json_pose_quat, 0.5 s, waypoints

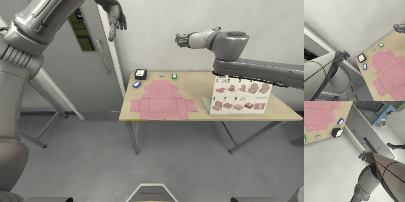R 744 -231 508, 95 -26 14, 30 91 -28, 104, tips 6 -39 115, 25 142 112, 7 143 112, -12 143 108. L 643 136 522, 0 0 -100, -100 0 0, 104, tips 6 39 115, 25 -143 111, 7 -143 112, -12 -143 108. Base. Head 0 45. Camera 138 -1 637, 70 0 -71, 0 -100 0
{"right": {"position": [0.744, -0.231, 0.508], "rotation": [0.728, -0.004, 0.654, -0.207], "gripper": 0.104, "thumb": [0.006, -0.039, 0.115], "index": [0.025, 0.142, 0.112], "middle": [0.007, 0.143, 0.112], "ring": [-0.012, 0.143, 0.108]}, "left": {"position": [0.643, 0.136, 0.522], "rotation": [0.000, -0.707, 0.707, 0.001], "gripper": 0.104, "thumb": [0.006, 0.039, 0.115], "index": [0.025, -0.143, 0.111], "middle": [0.007, -0.143, 0.112], "ring": [-0.012, -0.143, 0.108]}, "base": [0.000, 0.000, 0.000], "head": [0.000, 0.784]}

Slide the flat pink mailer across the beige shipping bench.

{"right": {"position": [0.734, -0.229, 0.463], "rotation": [0.482, 0.338, 0.807, -0.043], "ring": [-0.011, 0.143, 0.108]}, "left": {"position": [0.642, 0.137, 0.522], "thumb": [0.006, 0.039, 0.114], "ring": [-0.011, -0.144, 0.108]}, "base": [0.000, 0.000, -0.001]}
